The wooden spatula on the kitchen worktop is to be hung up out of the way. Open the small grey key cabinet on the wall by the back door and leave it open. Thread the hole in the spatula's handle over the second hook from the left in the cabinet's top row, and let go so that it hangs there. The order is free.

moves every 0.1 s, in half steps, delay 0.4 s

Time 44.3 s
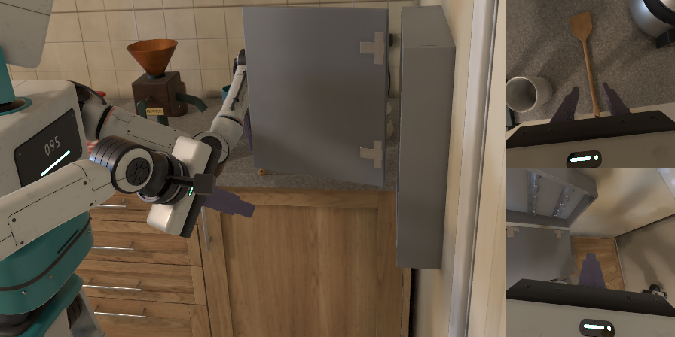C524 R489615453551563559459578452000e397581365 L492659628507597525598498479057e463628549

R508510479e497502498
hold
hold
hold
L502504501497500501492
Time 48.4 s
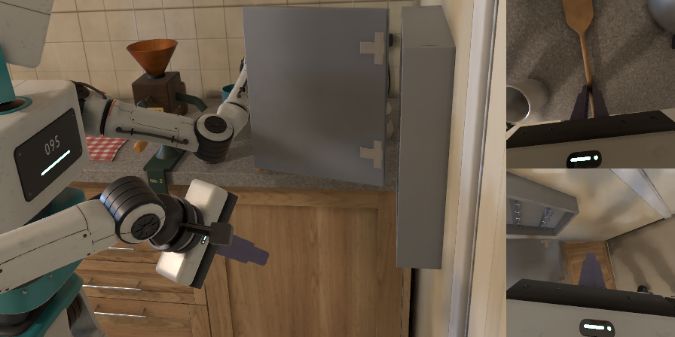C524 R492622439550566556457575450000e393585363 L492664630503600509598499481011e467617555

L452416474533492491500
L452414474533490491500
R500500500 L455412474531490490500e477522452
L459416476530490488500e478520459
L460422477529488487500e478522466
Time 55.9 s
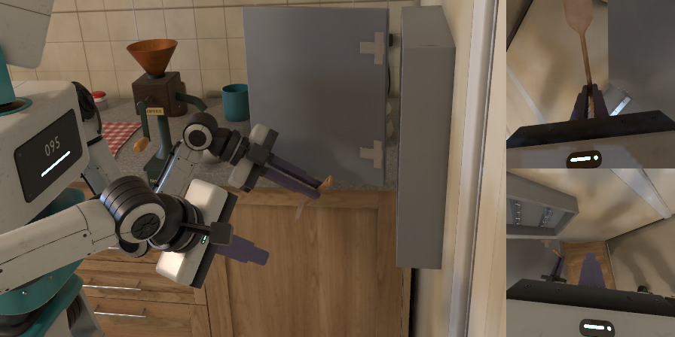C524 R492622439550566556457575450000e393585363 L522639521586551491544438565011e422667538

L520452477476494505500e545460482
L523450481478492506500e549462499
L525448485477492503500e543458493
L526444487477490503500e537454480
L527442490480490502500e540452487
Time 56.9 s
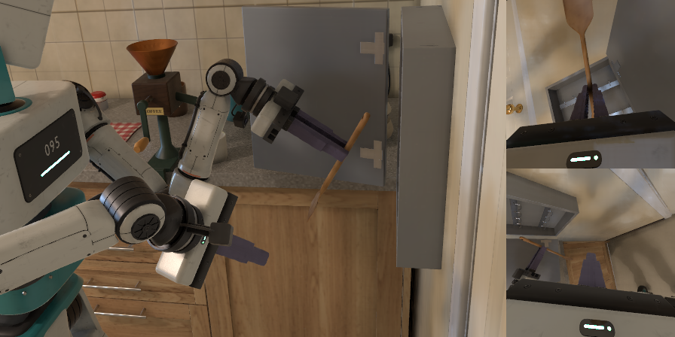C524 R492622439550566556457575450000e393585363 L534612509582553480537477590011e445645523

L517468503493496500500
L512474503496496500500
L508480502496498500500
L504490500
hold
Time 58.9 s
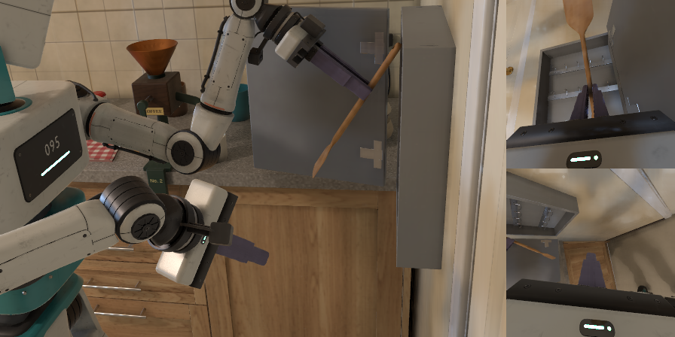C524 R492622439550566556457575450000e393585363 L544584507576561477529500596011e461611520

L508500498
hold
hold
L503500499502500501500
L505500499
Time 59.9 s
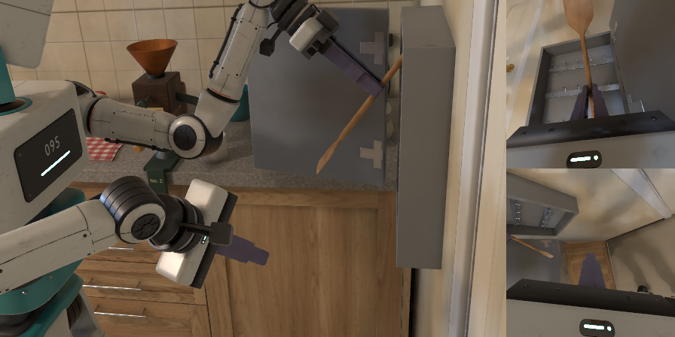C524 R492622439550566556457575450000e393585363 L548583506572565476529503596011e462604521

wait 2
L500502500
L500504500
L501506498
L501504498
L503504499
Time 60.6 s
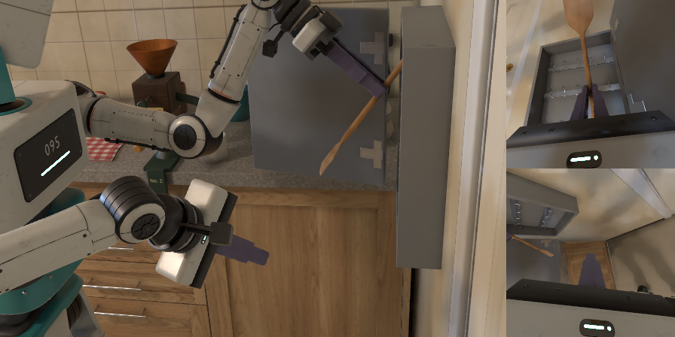C524 R492622439550566556457575450000e393585363 L550583506572565476529503596011e462604521

L504506500499500497500
L504504500
L504502498499500497500
L501500498
hold
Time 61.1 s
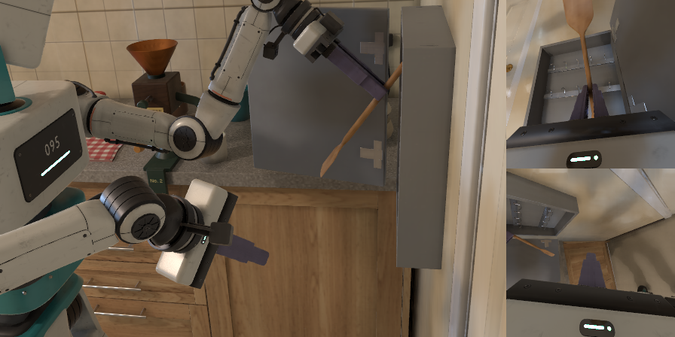C524 R492622439550566557457575450000e393585363 L550585505572565476529503596011e462605521

hold
L503502499499500497500e501508505
L505504499499500495500
L508504498498500492500
L509504496497500489500
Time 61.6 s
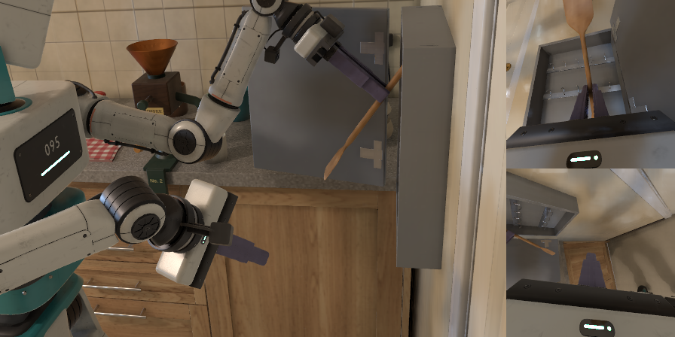C524 R492622439550566557457575450000e393585363 L551585505573563475529503596011e462606521

L511506497497500489500
L513506498498500487500
L513506498498500487500
L511506497497500489500
L510504499497500489500
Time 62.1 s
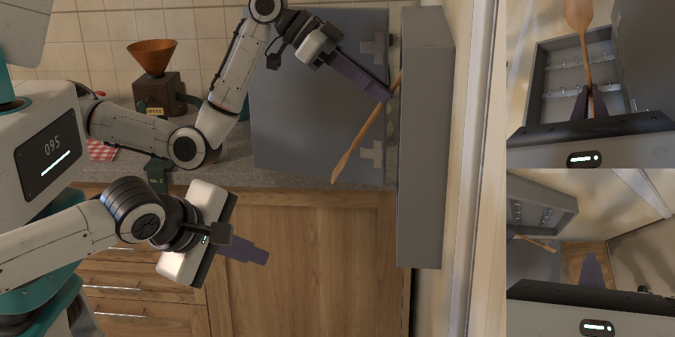C524 R492622439550566557457575450000e393584363 L552586505578557474529503596011e461612521

L509504501499500490500
L507504500498500492500
L506502497499500495500
L503500499500500496500
L502500501
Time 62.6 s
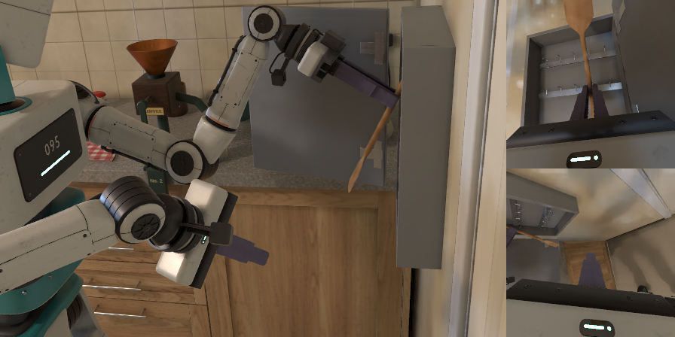C524 R492622439550566557457575450000e393584363 L555588504583549473530502595011e459618520

hold
hold
L503500499498500499500
L505502499498500496500
L506504497497498494500
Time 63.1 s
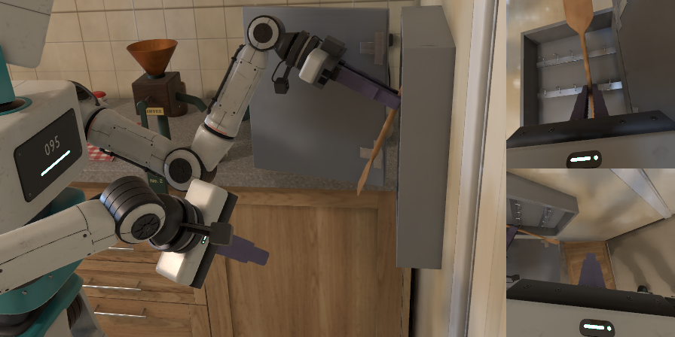C524 R492622439550566556457575450000e393584363 L557588504585544473530501595011e458621520

L509504496496498491500
L509502496494500490500
L509504496494500490500
L509504496496500491500
L508504495498498492500
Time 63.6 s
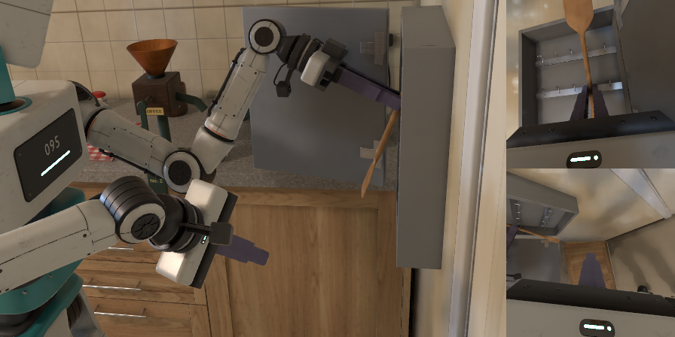C524 R492622439550566556457575450000e393584363 L558589504587542473529502596011e457622520

L506502497497498494500
L504502498498500496500
L503502499499500497500
hold
hold
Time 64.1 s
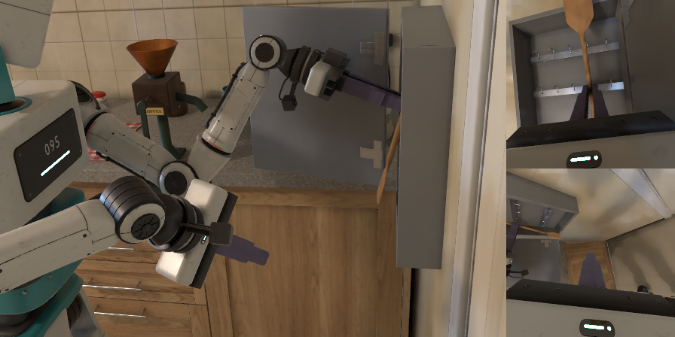C524 R492622439550566556457575450000e393584363 L560589503590532472529503596011e455628519

L500502500
hold
L503504499
L503506499500500500500
hold
L503506499500500500500
hold
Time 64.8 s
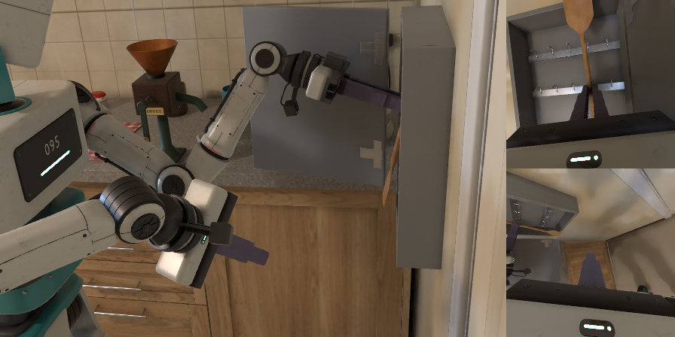C524 R492622439550566556457575450000e393584363 L561589502591529472529503596011e454629519

hold
L500504500501502503532
hold
hold
hold
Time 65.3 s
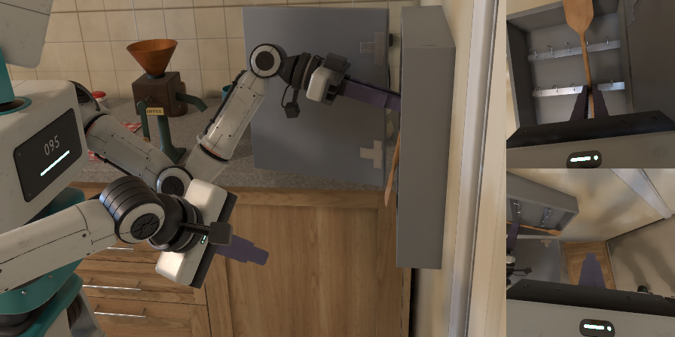C524 R492622439550566556457575450000e393584363 L561590502592528472529503596011e453630519

hold
hold
hold
L500500500
hold
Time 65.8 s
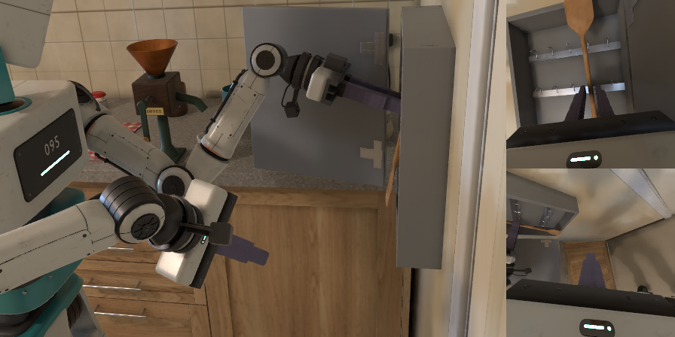C524 R492622439550566557457575450000e393584363 L561590502591529471529503596034e454630519

hold
R500500500500500500540 L489498503500500500529
R500500500500500500540 L477498507e495514504
R500500500500500500540 L462496510e498524520
R500500500500500500540 L449496512e494528522
R500500500500500500540 L436498511503500499500e486528508
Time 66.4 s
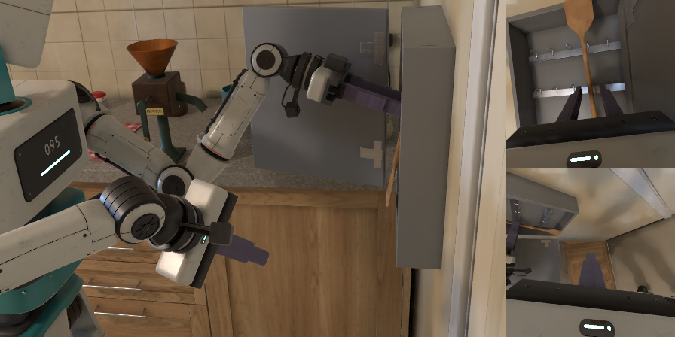C524 R492622439550566556457575450000e393584363 L561590502591529471529503596043e454629519

R500500500500500500540 L428500511508500498500e480528498
R500500500500500500540 L424504511510500499500e479528497
R500500500500500500540 L425508514510500499500e480528502
R500500500500500500527 L424512511513500498500e483530513
L426514508513500498500e483528513
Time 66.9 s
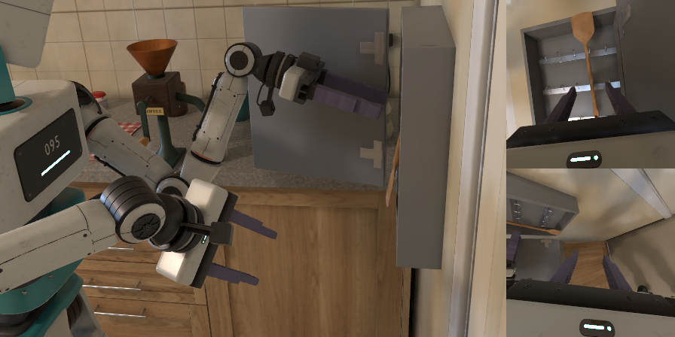C524 R492622439549566557457575450071e393584363 L547589505592529472529501596072e451636522

L432514504512500500500e483524506
L442514503509500501500e483520502
L457514502507500500500
L469512501
L484506500
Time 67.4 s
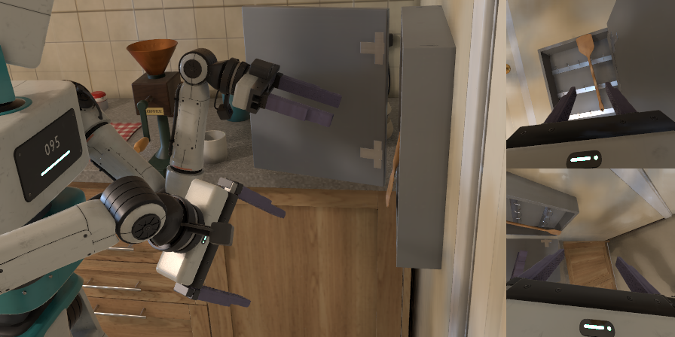C524 R492622439549566557457575450128e393585363 L527592508592529475529490595072e446644524

hold
hold
hold
hold
hold
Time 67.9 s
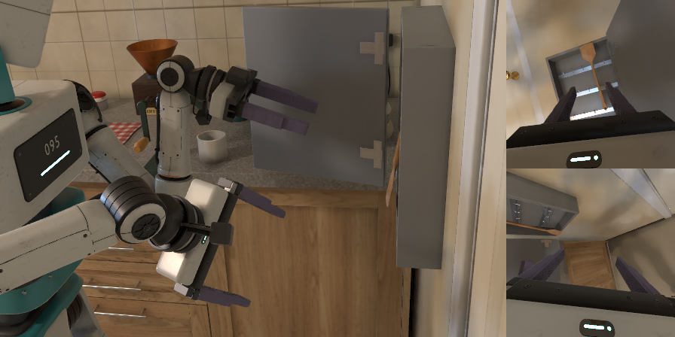C524 R492622439549566557457575450128e393584363 L518595509593529476529486595072e442648524

hold
hold
hold
hold
hold
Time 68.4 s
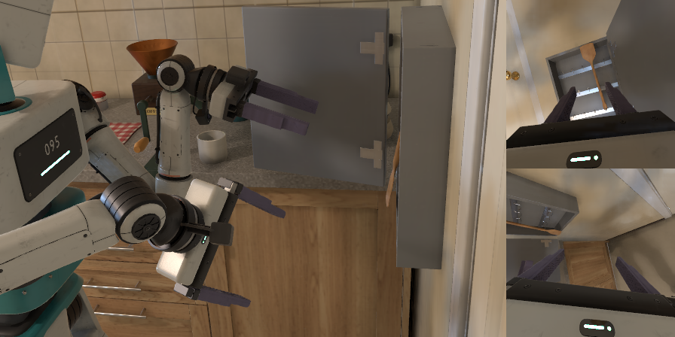C524 R492622439549566557457575450128e393584363 L518595508593530476529486595072e442648524

hold
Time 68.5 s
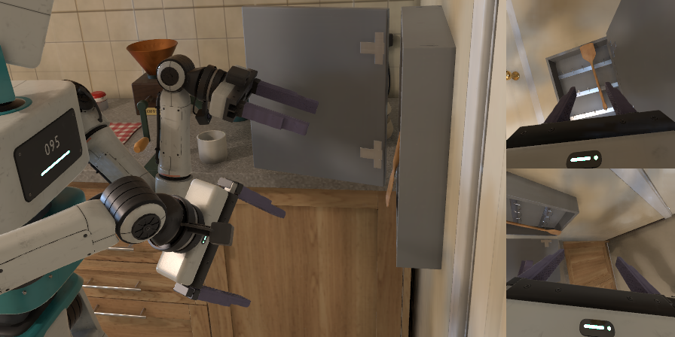C524 R492622439549566557457575450128e393584363 L518595508592530476529486595072e442648524

hold
hold
hold
hold
hold
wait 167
done
